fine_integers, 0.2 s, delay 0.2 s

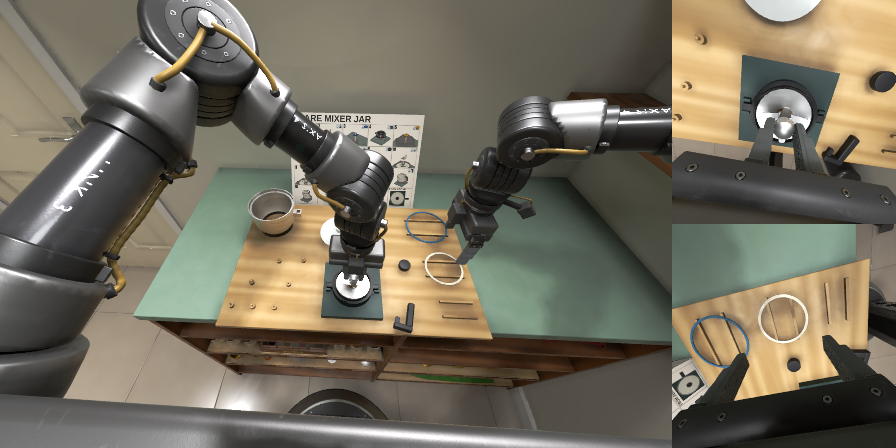R 496 -266 145, 0 0 -100, -100 -1 0, 96. L 418 -23 100, 0 0 -100, -5 -100 0, 25. Base. Camera 128 4 620, 65 3 -76, 5 -100 0
49576,-26635,14451,22278,-22136,-71,9624,41786,-2301,9953,-31391,708,-16,2454,0,0,0

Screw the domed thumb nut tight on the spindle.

49573,-26656,14437,22277,-22135,-72,9624,41806,-2316,9945,-31382,715,-21,3549,0,1,4
